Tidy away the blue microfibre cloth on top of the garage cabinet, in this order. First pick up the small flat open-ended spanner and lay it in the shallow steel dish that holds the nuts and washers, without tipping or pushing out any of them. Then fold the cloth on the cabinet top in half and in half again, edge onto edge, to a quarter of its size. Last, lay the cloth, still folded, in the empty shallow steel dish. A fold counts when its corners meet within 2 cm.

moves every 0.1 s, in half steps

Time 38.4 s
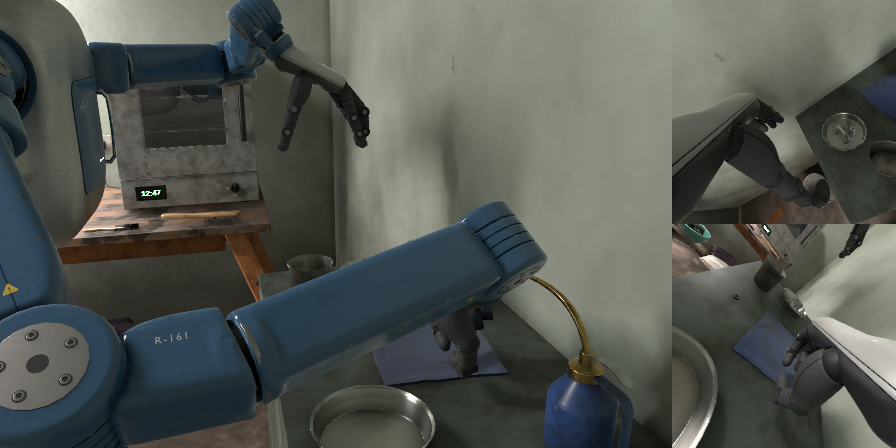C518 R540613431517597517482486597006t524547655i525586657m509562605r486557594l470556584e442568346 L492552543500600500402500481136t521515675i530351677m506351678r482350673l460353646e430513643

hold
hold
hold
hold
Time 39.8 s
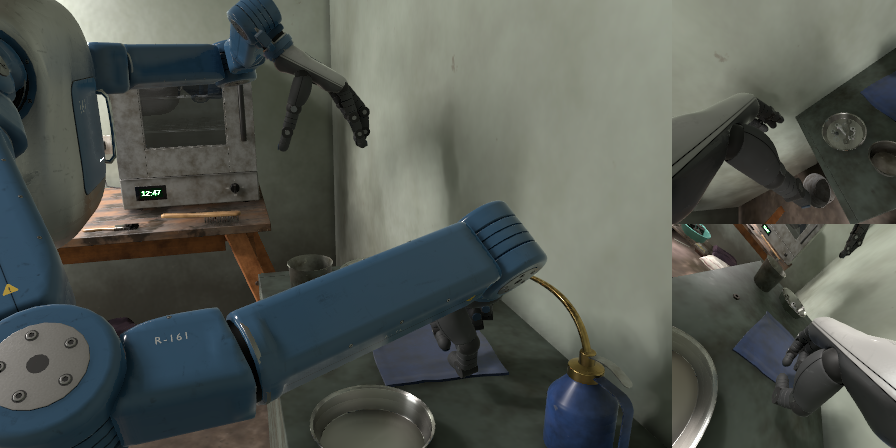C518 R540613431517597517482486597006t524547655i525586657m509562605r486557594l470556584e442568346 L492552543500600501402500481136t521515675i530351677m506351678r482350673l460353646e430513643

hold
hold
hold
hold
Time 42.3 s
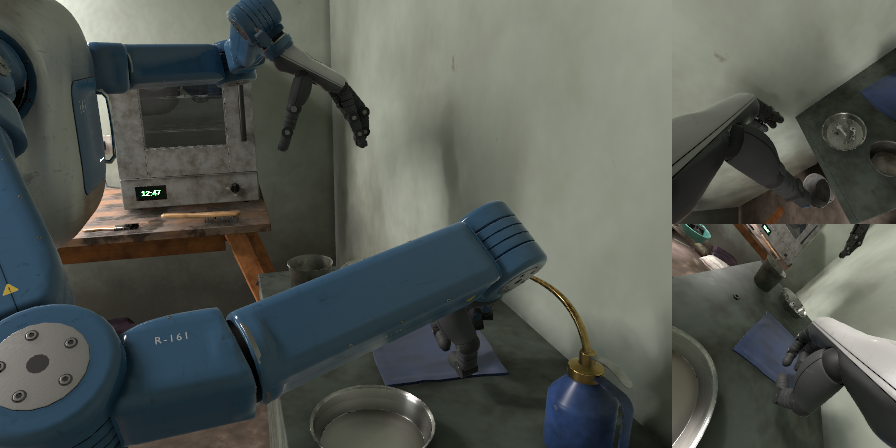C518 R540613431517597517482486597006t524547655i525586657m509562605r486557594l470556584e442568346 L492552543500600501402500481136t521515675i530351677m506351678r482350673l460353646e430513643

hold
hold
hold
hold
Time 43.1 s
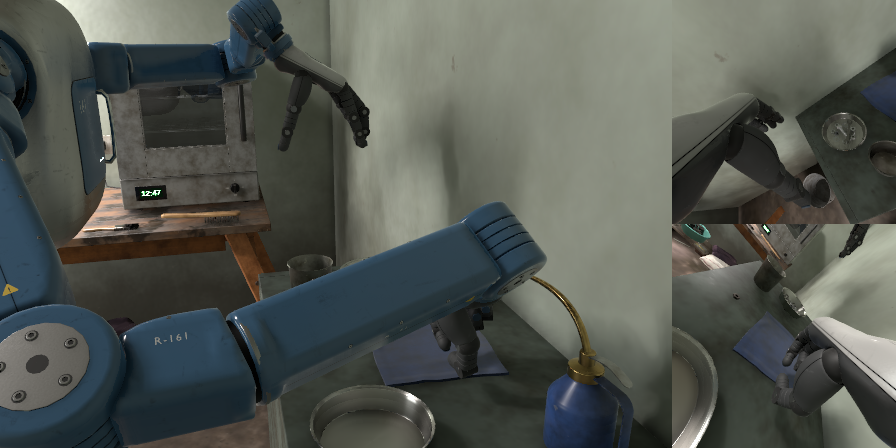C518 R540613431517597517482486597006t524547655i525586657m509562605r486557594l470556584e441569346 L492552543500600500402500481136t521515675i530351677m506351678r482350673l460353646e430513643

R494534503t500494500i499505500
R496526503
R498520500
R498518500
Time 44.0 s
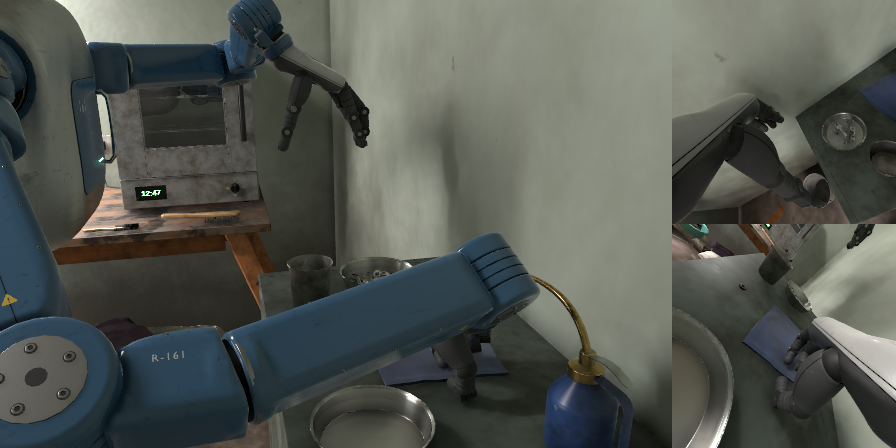C518 R540622431517597516483487598014t523542654i524592657m509562605r486557594l470556584e440572347 L492552543500600500402500481136t521515675i530351677m506351678r482350673l460353646e430513643

R497502505t501506501i501495500
R495502507t501505500i501495500
R496502509i501494500
R496502509t500501500i500495500
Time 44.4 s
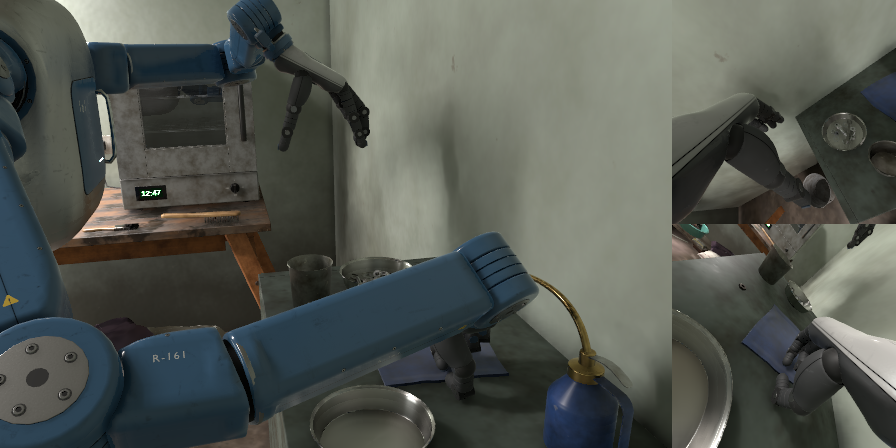C518 R540622431517597516483487598006t524547654i525586657m509562605r486557594l470556584e440572347 L492552543500600501402500481136t521515675i530351677m506351678r482350673l460353646e430514643

R496502509i500495500
R496502509t500502501i500495500
R496502509t501503501i501495500
R496502509t501504501i501495500
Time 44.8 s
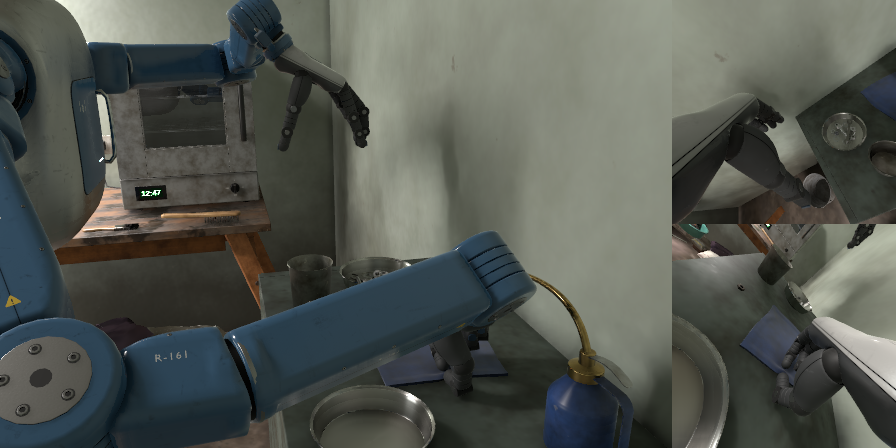C518 R540622432517597516483487598002t524549654i526581657m509562605r486557594l470556584e440572347 L492552543500600500402500481136t521515675i530351677m506351678r482350673l460353646e430513643

R496502509t500504500i500495500
R495502507t500504500i500495500
Rt500504500i500495500
R496502503t500504500i500495500
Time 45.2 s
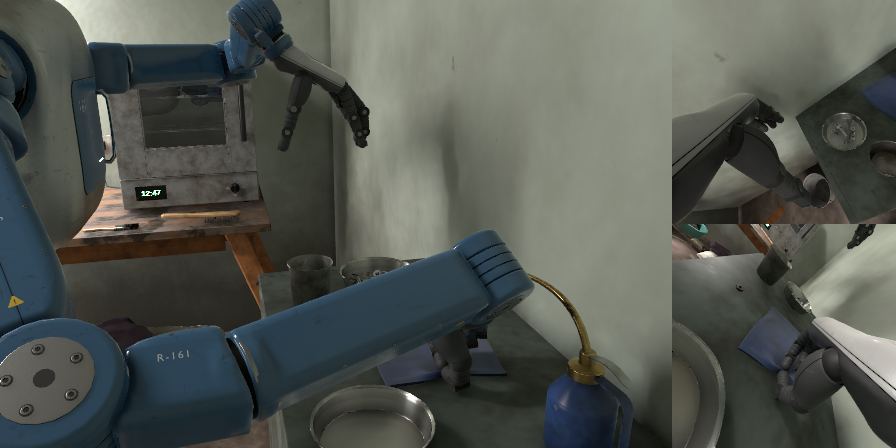C518 R539622434517597516483486598000t524553655i526575657m509562605r486557594l470556584e440572348 L492552543500600500402500481136t521515675i530351677m506351678r482350673l460353646e430513643

Rt500505500i500500499
Rt501508496i502493496m500500498r500500498l500500499
Rt502515492i503486492m500499495r500500496l500500496
Rt503520488i504479487m500499495r500500496l501501496
Ri503480488m500500495r500500496l501501496
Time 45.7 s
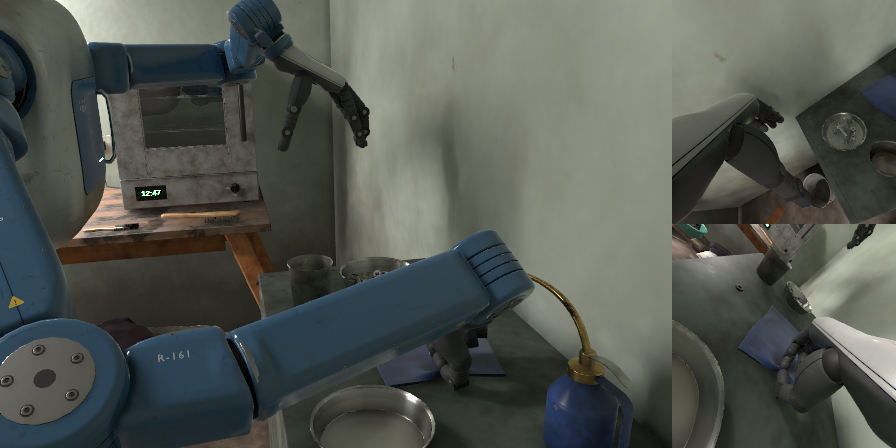C518 R540622434517597517484486598000t525555655i528574656m509561601r486557590l470556581e441573348 L492552543500600500402500481136t521515675i530351677m506351678r482350673l460353646e430513643

Rm500500495r500500496l501501497
R496498501m500500496r500501496l501501497
R497480505496500499500m500500496r500501496l500501497
R498458509492500500500m500500496r500501496l500501497
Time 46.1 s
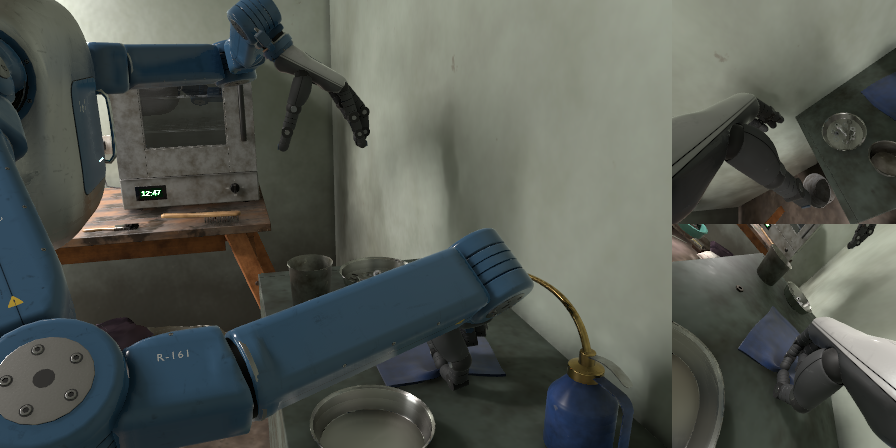C518 R539622434517597516484487598000t525555655i527574656m509561596r486557586l470557577e441572348 L492552543500600500402500481136t521515675i530351677m506351678r482350673l460353646e430514643

R497440517490500500500m500500496r500501496l500501497
R497436525489500498500m500501496r500501497l500501497
R494440534489500498500r500501497
R494448542489500498500m500502498r499502498
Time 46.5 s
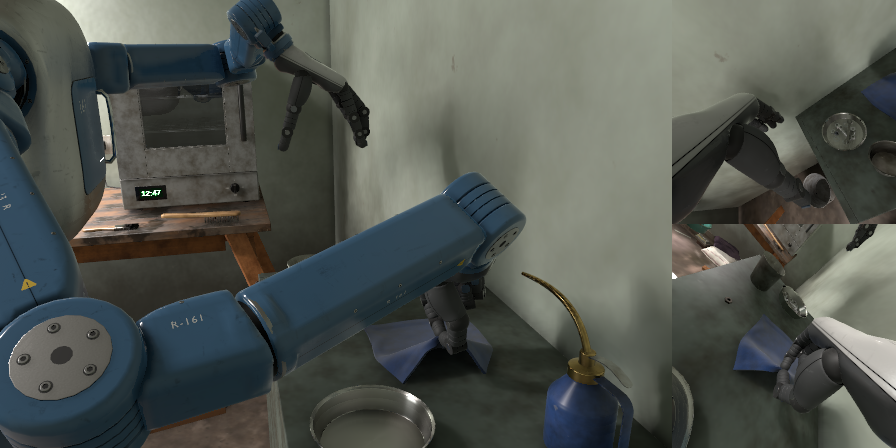C518 R539611437518598509484494598000t525555655i527574656m509562591r486558581l469559573e446568348 L492552543500600501402500481136t521515675i530351677m506351678r482350673l460353646e430513643

R492458553489500498500
R493468558487500498500r499502499
R492484565487500498500
R492500565487498498500
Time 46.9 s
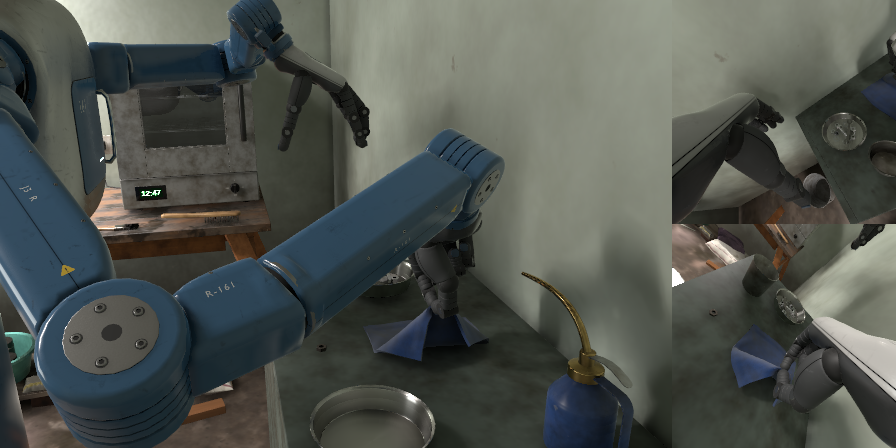C518 R538603450519598499484504599000t525555655i527574656m509564589r485560580l469559573e453567355 L492552543500600501402500481136t521515675i530351677m506351678r482350673l460353646e430513643

R491520561489498498500
R492532554489500498500
R492544542
R494548532496500499500
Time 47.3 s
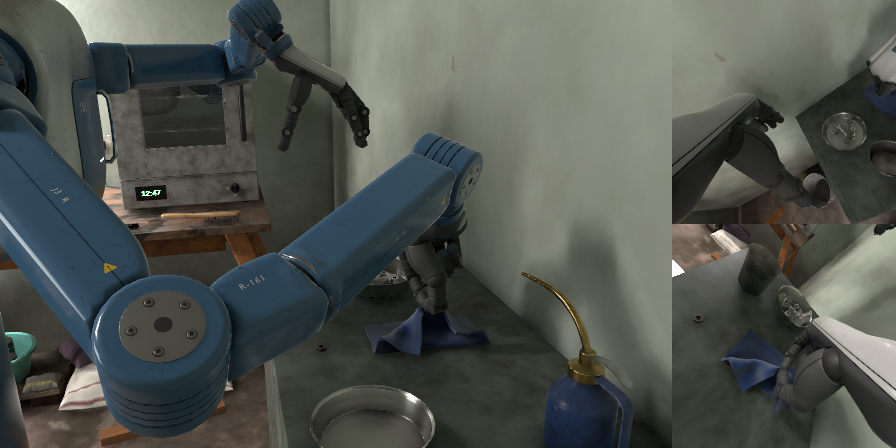C518 R537610461520598491484512598000t525555655i527574656m509564589r485561580l469559573e458570363 L492552544500600501402500481136t521515675i530351677m506351678r482350673l460353646e430513643

R496550519
R496546511
R497528505
hold
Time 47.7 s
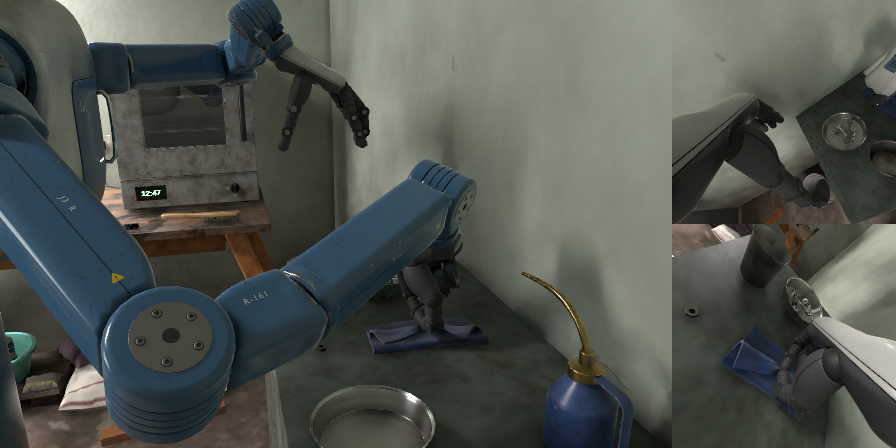C518 R537619463520598490484513598000t525555655i527574656m509564589r485561580l469559573e457574365 L492552543500600500402500481136t521515675i530351677m506351678r482350673l460353646e430513643

hold
hold
hold
hold
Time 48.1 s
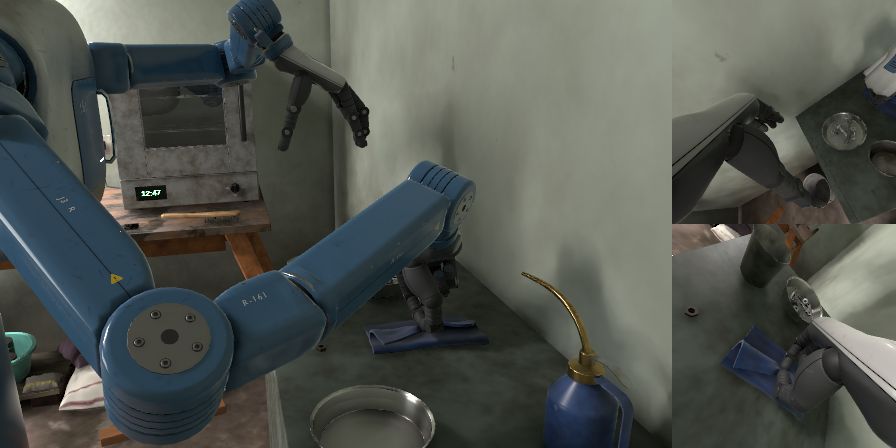C518 R537619464520597491484513598000t525555655i527574656m509564589r485561580l469559573e457574365 L492552543500600500402500481136t521515675i530351677m506351678r482350673l460353646e430513643

hold
hold
hold
hold
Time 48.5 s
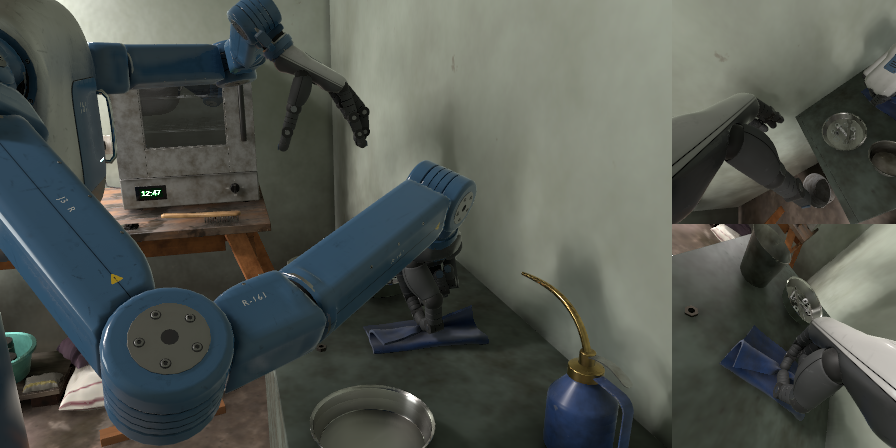C518 R537619464520598491484513598000t525555655i527574656m509564589r485561580l469559573e457574365 L492552543500600500402500481136t521515675i530351677m506351678r482350673l460353646e430513643

hold
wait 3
Rt502516491i503486491m500500501r500500501l500500501
Rt500503496i500500496m500501505r500498506l501499502
Rt499489499i498515500m499500510r501495508l501498506
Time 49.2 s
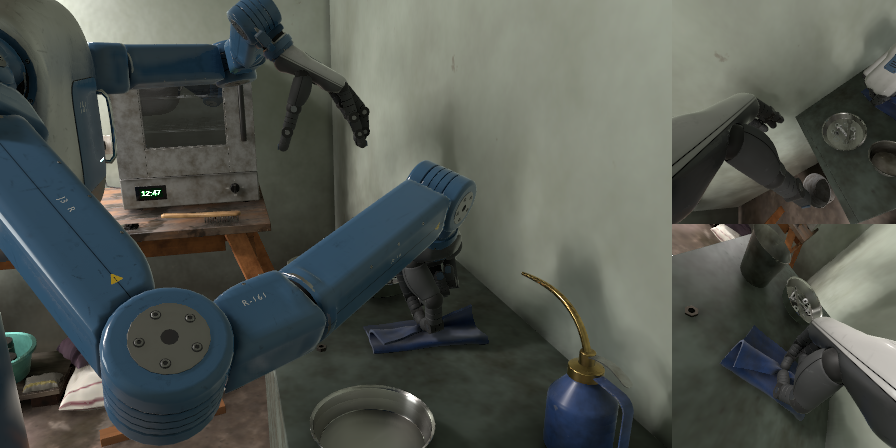C518 R537619463520598491484513598000t525554654i526577655m509564593r486559584l469558575e457574365 L492552543500600500402500481136t521515675i530351677m506351678r482350673l460353646e430513643

Rt500485500i498518500m499498508r500498507l501497509
Rt500485503i498517502m500499505
Rt500493501i499507501m500500503r500500503l501499506
Rt500499500i500501500m500499506r500500503l501500502
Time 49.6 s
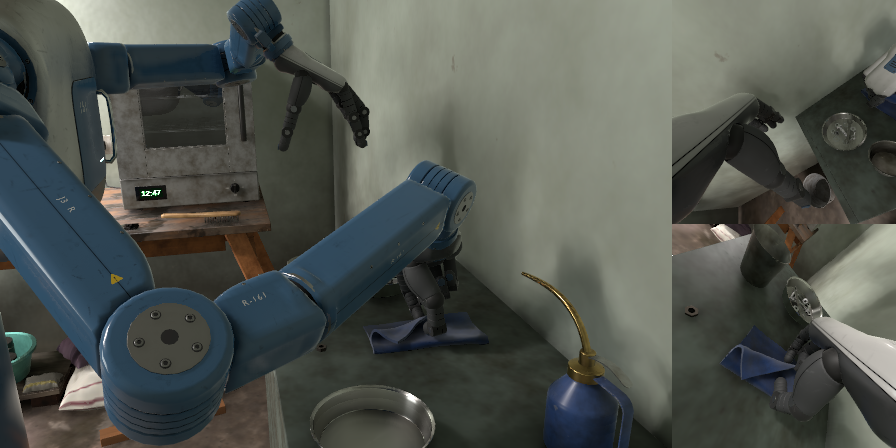C518 R537619463520598491484513598018t524539655i524594657m509563601r486557590l470556584e457574365 L492552543500600500402500481136t521515675i530351677m506351678r482350673l460353646e430513643

Ri500499500r500500503l501500502
Rm500500503r500500503
Rm500500501
R498490509
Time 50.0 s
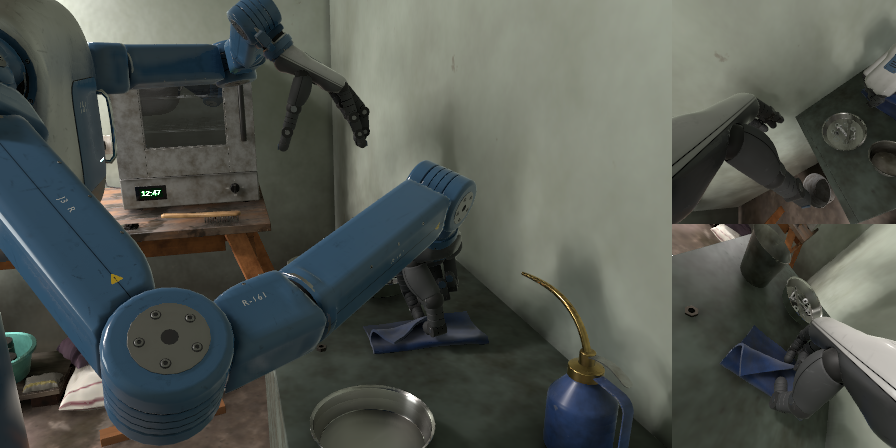C518 R537619464520598491484513598017t524540655i524594656m509562605r486557593l470556585e457574365 L492552543500600500402500481136t521515675i530351677m506351678r482350673l460353646e430513643

R496478521
R494464530
R493456528
R489452514502504500500
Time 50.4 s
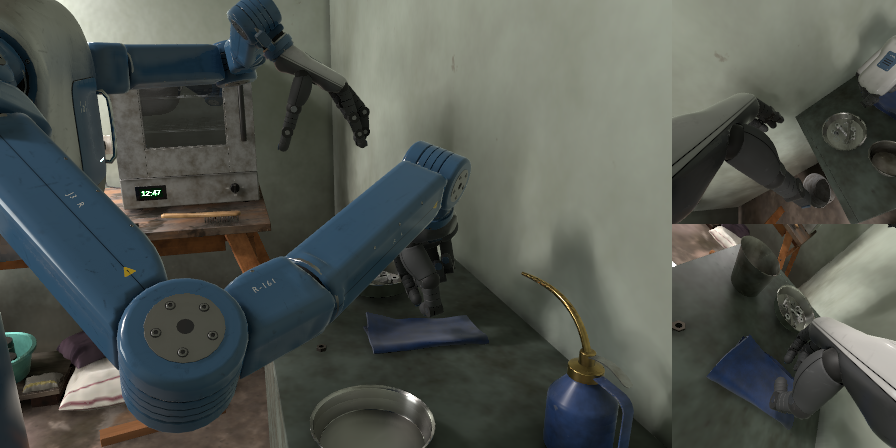C518 R536612469520597491484513598016t524540655i524594656m509562605r486557594l470556585e460573368 L492552544500600500402500481136t521515675i530351677m506351678r482350673l460353646e430513643

R482452500502510500500
R478464492506522499500
R480480492510538500500
R482494491512550500500
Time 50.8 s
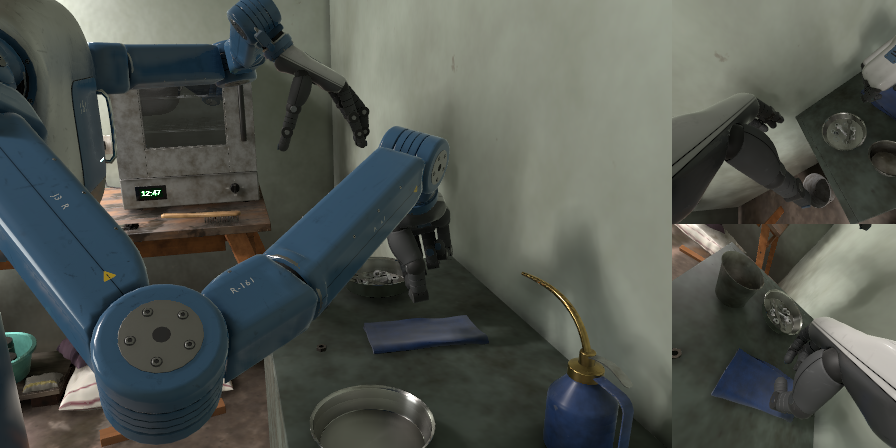C518 R532606468519598491505508600016t524540655i524594656m509562605r486557594l470556585e457572363 L492552543500600500402500481136t521515675i530351677m506351678r482350673l460353646e430513643

R482496491514556499500
R480496492514556497500
R478498490514554497500
R474498491514554497500
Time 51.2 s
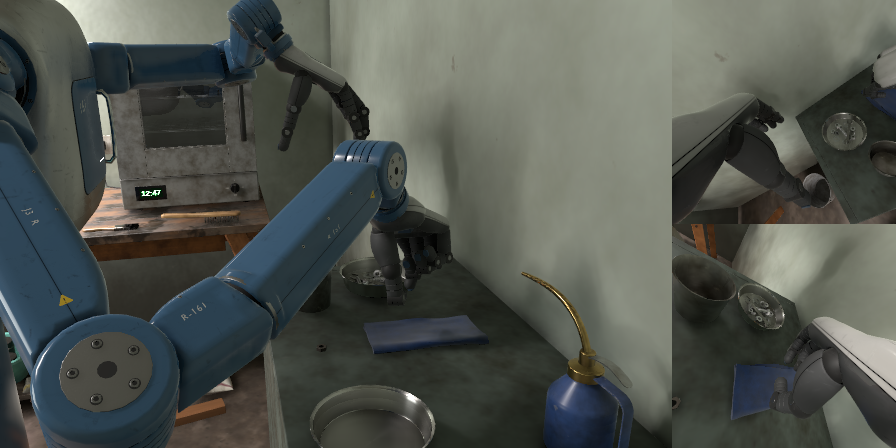C518 R528605466517598494540499591016t524540655i524594656m509562605r486557594l470556585e447576356 L492552543500600500402500481136t521515675i530351677m506351678r482350673l460353646e430513643

R473498489514556497500
R473500489512556498500
R473500489512554498500
R474500491512554498500
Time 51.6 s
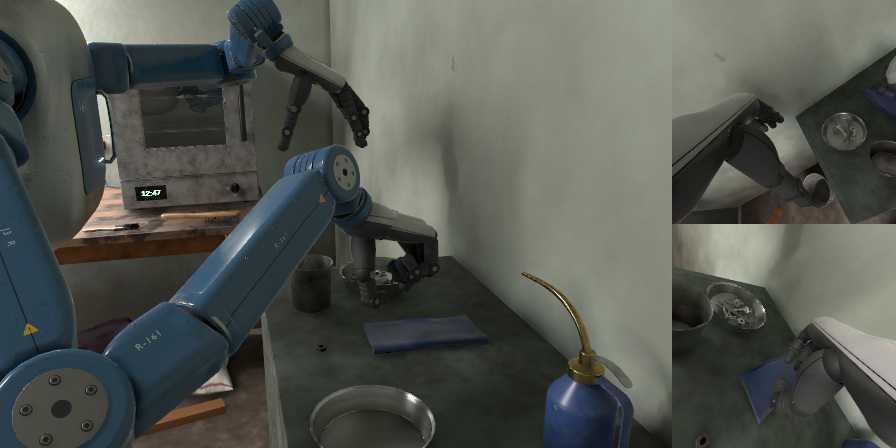C518 R523605463516599499577488563016t524540655i524594656m509562605r486557594l470556585e437583354 L492552543500600500402500481136t521515675i530351677m506351678r482350673l460353646e430514643

R474502491510556500500
R476502490510556500500
R478504492510554498500
R476508492508546498500
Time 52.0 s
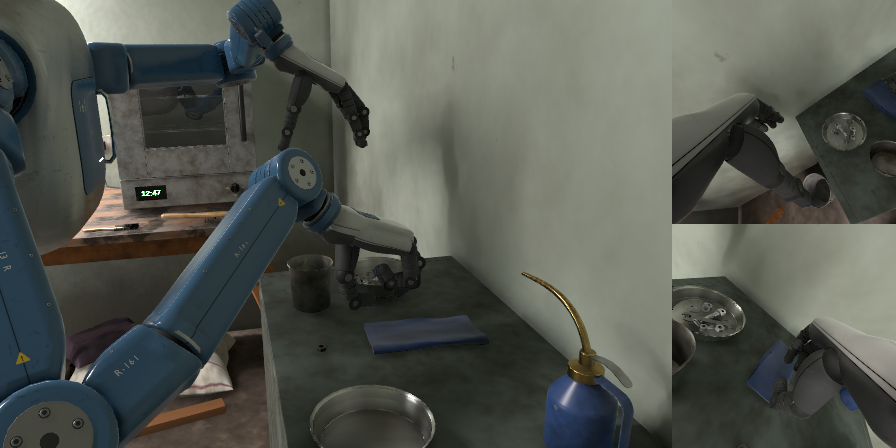C518 R519605462517599503594483530016t524540655i524594656m509562605r486557594l470556585e430593359 L492552543500600500402500481136t521515675i530351677m506351678r482350673l460353646e430514643

R470514494504534499500
R470524494500520500500
R471536496498508500500
R479532496
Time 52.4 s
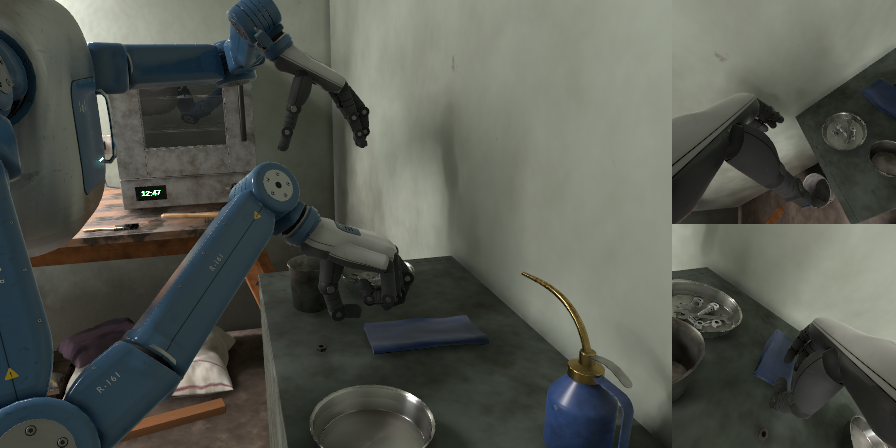C518 R513612460518598503597482513016t524540655i524594656m509562605r486557594l470556585e423599362 L492552543500600500402500481136t521515675i530351677m506351678r482350673l460353646e430514643

R489516498
hold
hold
hold
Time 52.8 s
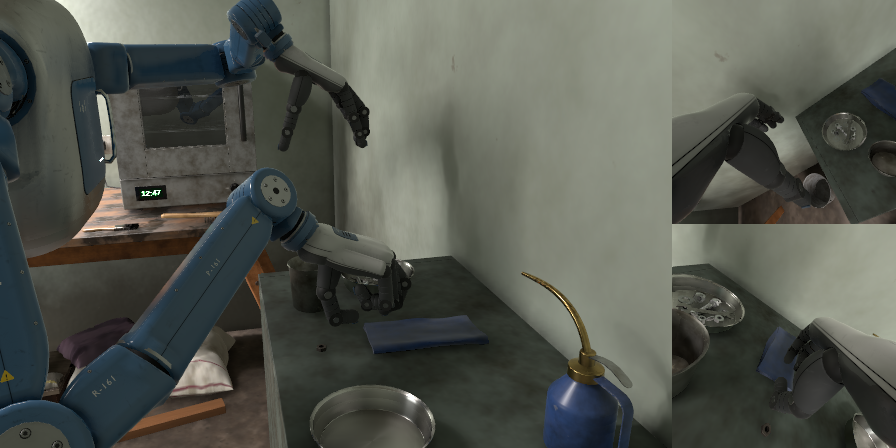C518 R512613460518598502597482513016t524540655i524594656m509562605r486557594l470556585e422600362 L492552544500600500402500481136t521515675i530351677m506351678r482350673l460353646e430514643

hold
hold
R498498498
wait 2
R498500500
R500516500500502500500e500500502
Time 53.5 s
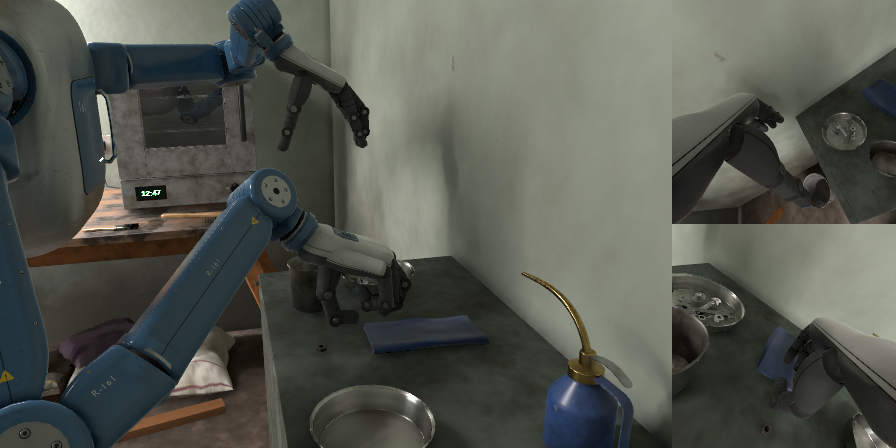C518 R512613460518598502598482513016t524540655i524594656m509562605r486557594l470556585e422599362 L492552543500600500402500481136t521515675i530351677m506351678r482350673l460353646e430514643

R500530502500504500500
R500532502
R498526502
R498522498
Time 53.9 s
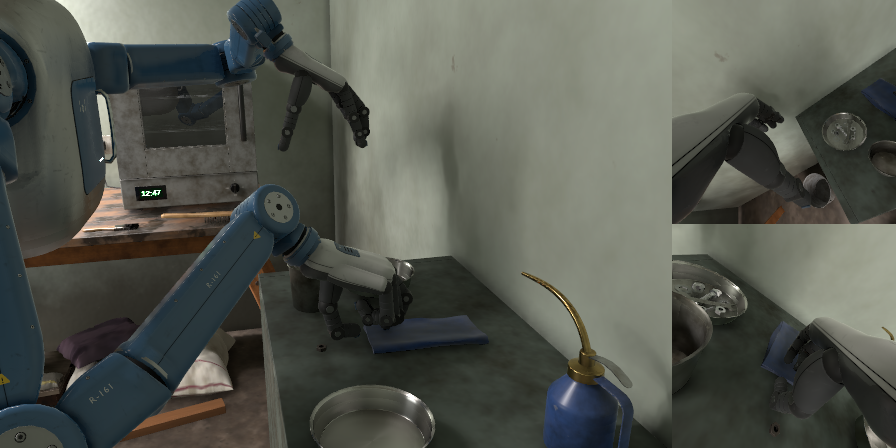C518 R513620460517598502598483512016t524540655i524594656m509562605r486557594l470556585e420601362 L492552543500600500402500481136t521515675i530351677m506351678r482350673l460353646e430514643

R496520499
R498510500
R498502500
hold
hold
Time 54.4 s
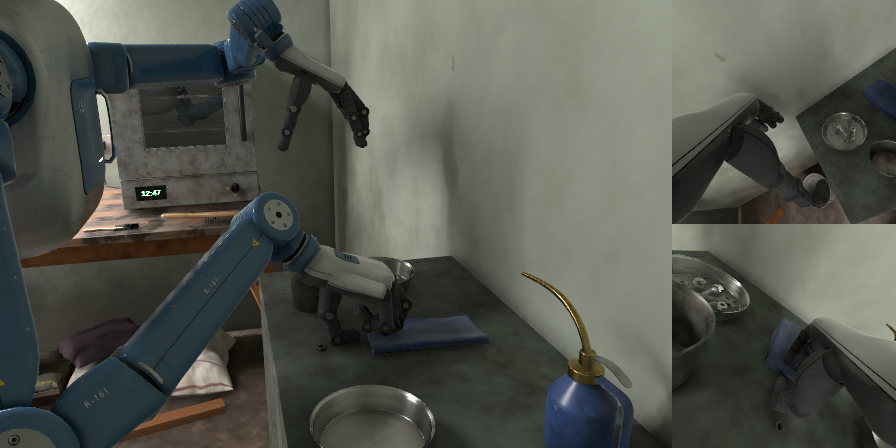C518 R512622460517598502598483512016t524540654i524594656m509562605r486557594l470556585e418601362 L492552543500600500402500481136t521515675i530351677m506351678r482350673l460353646e430514643

R502500500t500502500i500496500
R504500501t500504500i500495500
R504500501i500495500
R504500501i501495500
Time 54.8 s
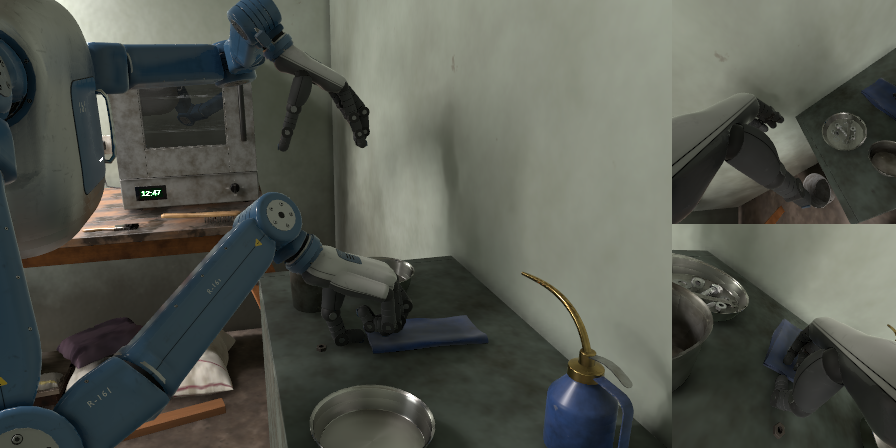C518 R514622460517598502598483512010t524544654i525589657m509561605r486557594l470556585e418601362 L492552543500600500402500481136t521515675i530351677m506351678r482350673l460353646e430514643

R504500501t500502501i501495500
R504500501i501495500
R504502501t500503500i500495500
R506502501t500503500i500495500
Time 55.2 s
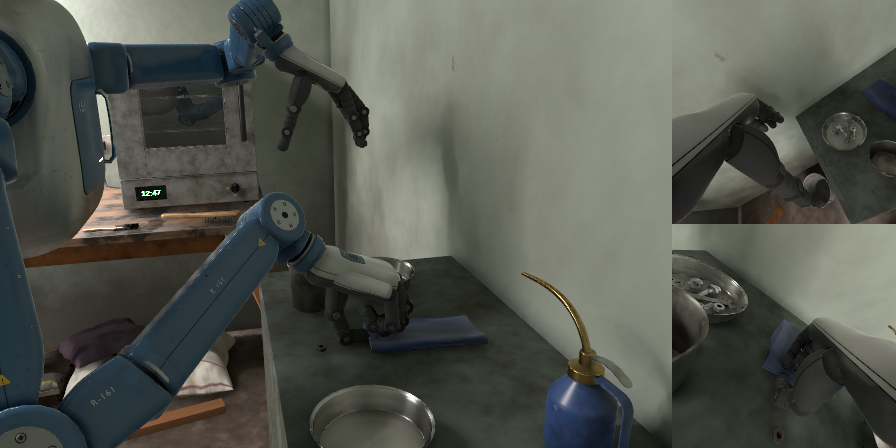C518 R515622460517598502598482512005t524546654i526584656m509561605r486557594l470556585e419601363 L492552543500600500402500481136t521515675i530351677m506351678r482350673l460353646e430514643

R506502501t500504500i500495500
R504502501t500504500i500496500
Rt500504500i500496501
R498502500t500504500i500496501
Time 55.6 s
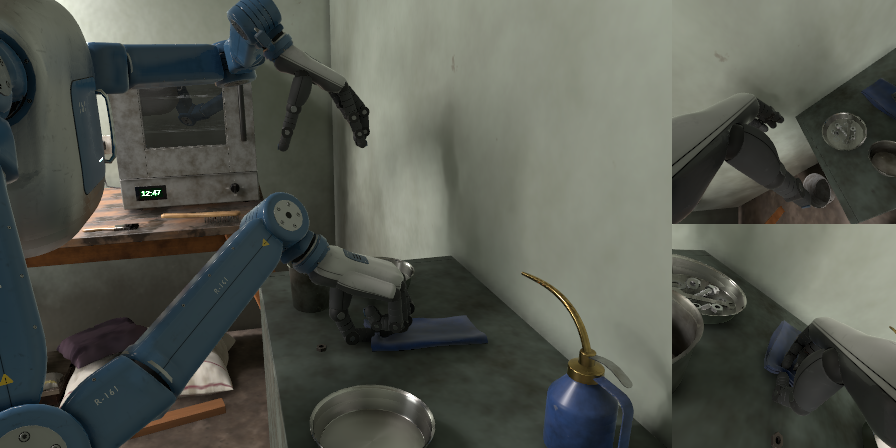C518 R516622460518598502598482512000t524550655i526579656m509561605r486557594l470556585e420601363 L492552543500600500402500481136t521515675i530351677m506351678r482350673l460353646e430514643

Rt500504500i500496501
Rt500505500i500501500
Rt500505500
Rt500506499
